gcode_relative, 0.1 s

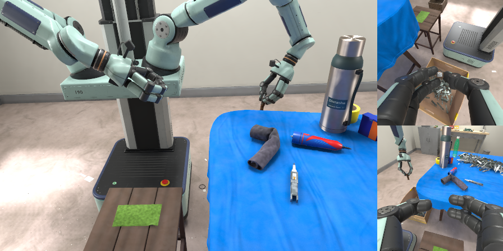R 500 247 933, -15 82 -55, 98 17 0, 32, tips 0 -28 158, 15 27 160, -15 26 160. L 105 626 697, 26 -53 -81, -90 -44 1, 6, tips 0 17 176, 15 -14 178, -15 -9 178. Camera 1281 391 1277, -85 -8 -52, -6 100 -7

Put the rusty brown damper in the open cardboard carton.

T1 G91 G1 X0.0 Y0.0 Z0.0 A0.0 B0.0 C0.0 S32.5
T2 G91 G1 X-5.4 Y0.9 Z-22.3 A1.4 B0.8 C0.0 S0.0
